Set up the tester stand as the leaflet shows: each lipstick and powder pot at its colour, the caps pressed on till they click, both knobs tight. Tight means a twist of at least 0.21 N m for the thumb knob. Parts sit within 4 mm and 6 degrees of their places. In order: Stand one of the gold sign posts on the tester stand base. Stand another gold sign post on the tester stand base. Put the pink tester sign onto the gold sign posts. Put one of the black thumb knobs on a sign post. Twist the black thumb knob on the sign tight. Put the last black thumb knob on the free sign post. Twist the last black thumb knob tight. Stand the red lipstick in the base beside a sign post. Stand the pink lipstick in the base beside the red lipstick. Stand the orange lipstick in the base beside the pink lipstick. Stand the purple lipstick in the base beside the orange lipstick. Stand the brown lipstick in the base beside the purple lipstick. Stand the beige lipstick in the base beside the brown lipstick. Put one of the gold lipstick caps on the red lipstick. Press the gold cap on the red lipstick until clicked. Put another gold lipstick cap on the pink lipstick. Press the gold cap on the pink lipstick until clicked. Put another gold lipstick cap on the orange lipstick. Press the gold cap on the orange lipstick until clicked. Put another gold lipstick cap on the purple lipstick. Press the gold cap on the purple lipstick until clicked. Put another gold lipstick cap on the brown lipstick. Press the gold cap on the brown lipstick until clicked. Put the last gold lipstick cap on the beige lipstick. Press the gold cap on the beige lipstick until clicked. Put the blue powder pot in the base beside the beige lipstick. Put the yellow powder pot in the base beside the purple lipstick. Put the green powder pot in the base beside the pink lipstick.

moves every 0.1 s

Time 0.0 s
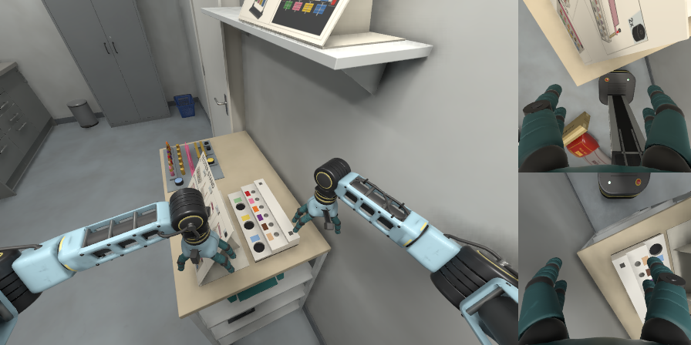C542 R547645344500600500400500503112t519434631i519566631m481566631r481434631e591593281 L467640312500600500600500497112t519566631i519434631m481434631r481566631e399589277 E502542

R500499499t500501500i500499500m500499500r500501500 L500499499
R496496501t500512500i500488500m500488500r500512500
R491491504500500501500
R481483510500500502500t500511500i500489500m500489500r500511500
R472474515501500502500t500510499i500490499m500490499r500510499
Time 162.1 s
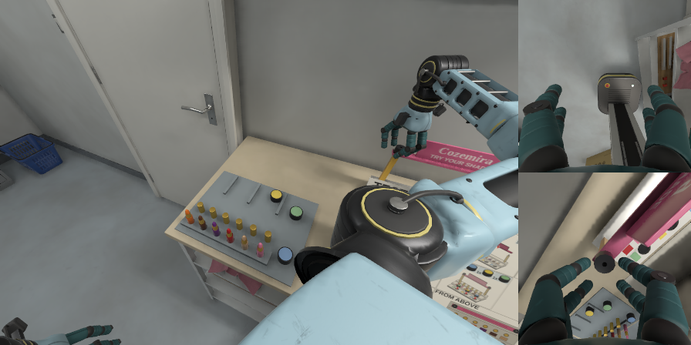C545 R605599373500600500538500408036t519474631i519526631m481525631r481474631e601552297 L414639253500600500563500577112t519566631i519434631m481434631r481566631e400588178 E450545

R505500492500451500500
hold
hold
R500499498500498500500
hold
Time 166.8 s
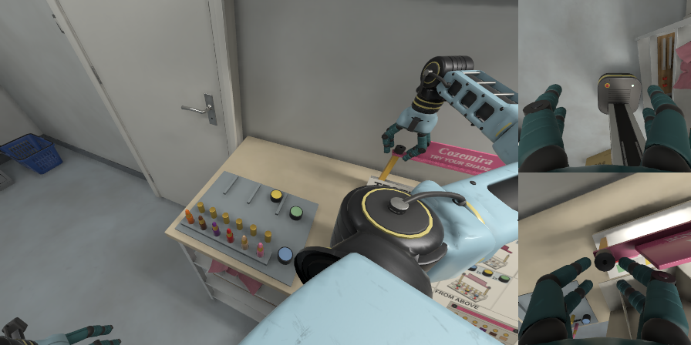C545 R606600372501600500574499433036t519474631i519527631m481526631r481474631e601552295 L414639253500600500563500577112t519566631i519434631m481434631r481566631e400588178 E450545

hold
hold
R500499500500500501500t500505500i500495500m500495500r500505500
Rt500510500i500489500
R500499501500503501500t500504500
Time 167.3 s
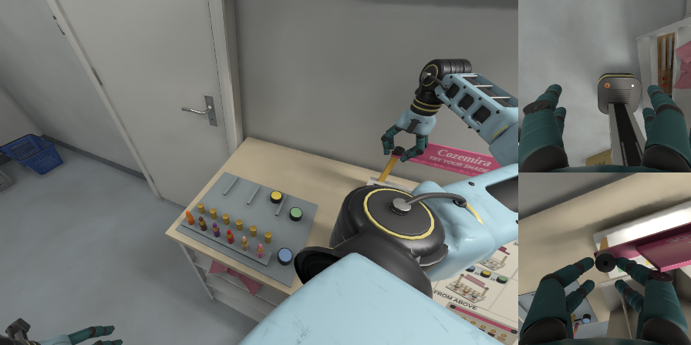C545 R606601372500600500574500433025t519480631i519522631m481522631r481478631e601553296 L414640253500600500563500577112t519566631i519434631m481434631r481566631e400588178 E450545

R499499501500509500500t500505500i500496500m500496500r500505500
R497499503501528500500t500499500i500502500m500496500r500504500
R496500505501548500500m500496500r500504500e499501506
R496500508500563500500t500506498i500488496m500492497r500508497e497500510
R497500509500570500500t500519492i500470487m500475488r500525488e497501510
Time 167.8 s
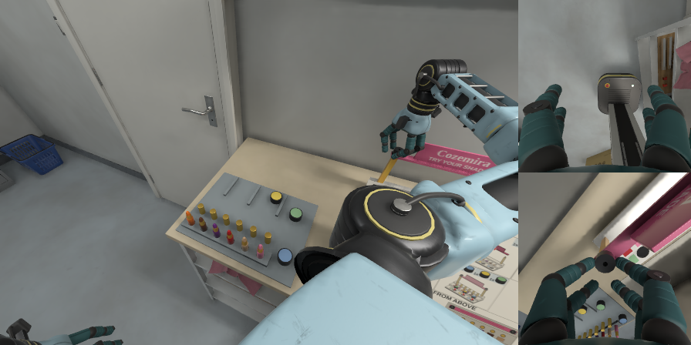C545 R605601374500600500529500404022t519481631i519520631m481515630r481485630e601553298 L414641253500600500563500577112t519566631i519434631m481434631r481566631e400588178 E450545

R499500510500571500500t500528485i500457474m500463476r500537476e496499512
R501499510500572500500t500528485i500459474e496500512
R503499510500572500500t500526487i500461476m500477485r500523485
R505498509500572500500t500523489i500463478m500480487r500520487
R507498507500572500500t500522490i500464480m500481489r500519489
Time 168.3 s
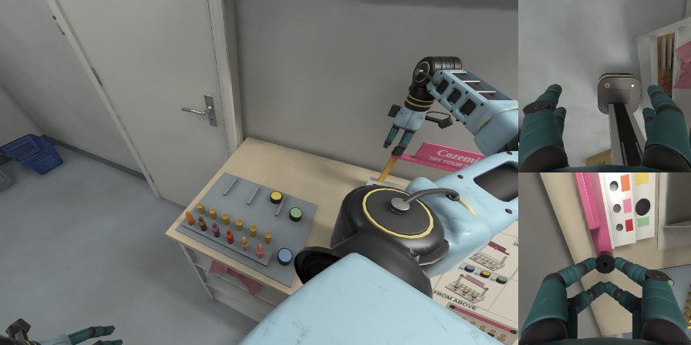C545 R606601379500600500434499425019t519483630i519518631m481505625r481495626e599553302 L414641253500600500563500577112t519566631i519434631m481434631r481566631e400589178 E450545

R509499505500572500500t500521491i500465482m500482490r500518490e497500508
R510499503500572500500i500466482m500483490r500517490e497500506
R510499502500568499500t500520492i500467483m500484491r500516491e498503505
R507499500500549499500t500520492i500469484m500485491r500515491e499502503
R504499499500527500500t500519492i500470485m500486492r500514492e499499501
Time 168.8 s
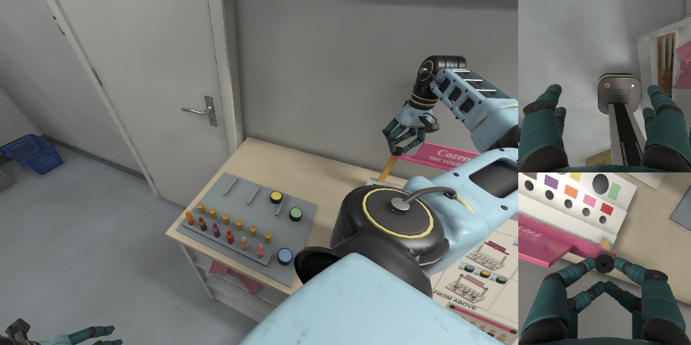C545 R609602380500600500400500506019t519482630i519518631m481505626r481495626e598553305 L413641253500600500563500577112t519566631i519434631m481434631r481566631e400589178 E450545

R501499499500510500500t500519492i500472486m500487493r500513493e499498500
Rt500518493i500472487m500488494r500512494
Rt500517493i500473487
R500499499i500474488m500489494r500511494
R499499499501498500500t500509497i500486495m500494497r500506497
R499498499501496500500t500499500i500499500m500500499r500500499
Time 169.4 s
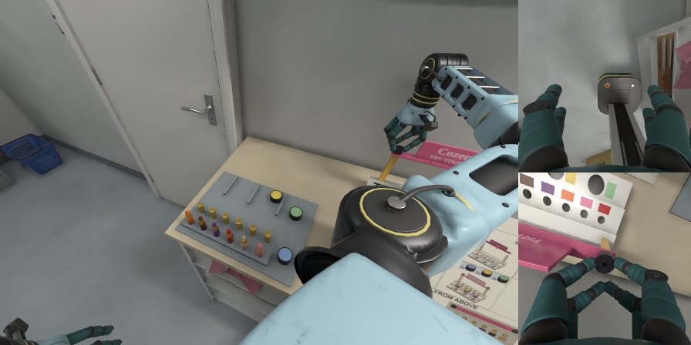C545 R609600380500600500401500511020t519482630i519518631m481506626r481495626e598551305 L413639253500600500563500577112t519566631i519434631m481434631r481566631e400588178 E450545

R497498499501483500500t500498500i500502500m500502500r500498500
R494499498500462500500t500496500i500504500m500504500r500496500
R491499497500444499500t500493500i500507500m500511502r500488502e501501497
R490499495500433499500t500492500i500508499m500514503r500486503e502502495
R490499493500430500500t500496501i500504500m500514504r500486504e503504493
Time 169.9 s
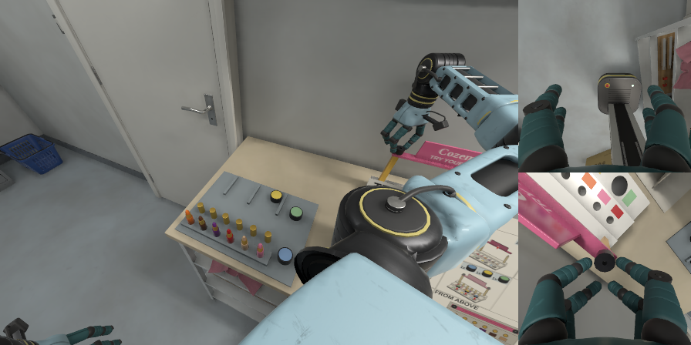C545 R608600380500600500405500467031t519476631i519523631m481512627r481488627e598551304 L414639253500600500563500577112t519566631i519434631m481434631r481566631e400588178 E450545

R492499491500429500500m500510503r500490503e503501492
R493499489500428500500m500506502e504502489
R496500487500428500500t500501500m500504501r500496501e504502489
R497498487500428500500e504502489
R500500487500429500500e504500489
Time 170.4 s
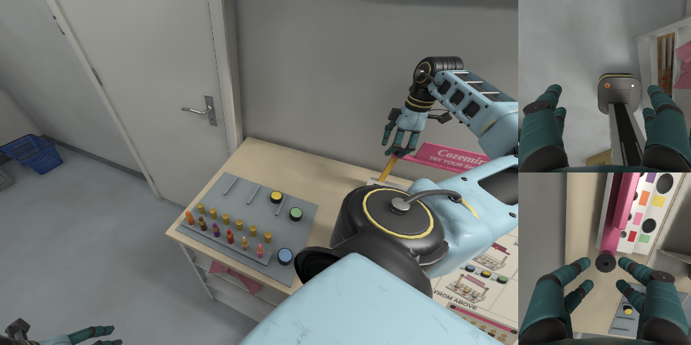C545 R605601376500600500488500401036t519474631i519526631m481525631r481475631e600553300 L414640253500600500563500577112t519566631i519434631m481434631r481566631e400588178 E450545

R502499487500429500500e503500489
R504499488500429500500e503501490
R505499490500440500500e502501493
R504498494500462500500e501500496
Re500501499
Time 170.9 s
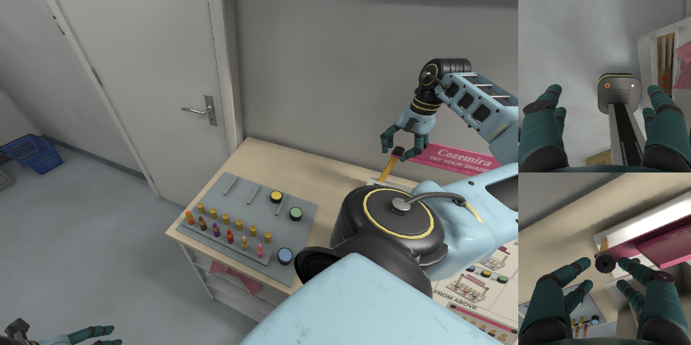C545 R606600372500600500570500429036t519474631i519526631m481526631r481475631e601553296 L414640253500600500563500577112t519566631i519434631m481434631r481566631e400588178 E450545

hold
hold
hold
R499499498t500505500i500494500m500495500r500505500
R499500498i500490500
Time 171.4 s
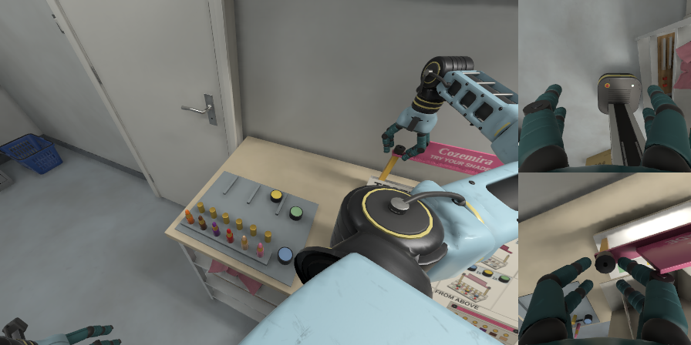C545 R606599372500600500573500432032t519476631i519524631m481524631r481476631e601552296 L414639253500600500563500577112t519566631i519434631m481434631r481566631e400588178 E450545

R498500498500503500500t500505500i500495500m500495500r500505500
R498500499500509500500t500505500i500495500m500495500r500505500
R497499502500527500500t500505500i500501500m500495500r500505500
R495499506500547500500t500503499i500494498m500495498r500505498e498500506
R495499508500562500500t500513494i500477490m500480491r500520491e497499511
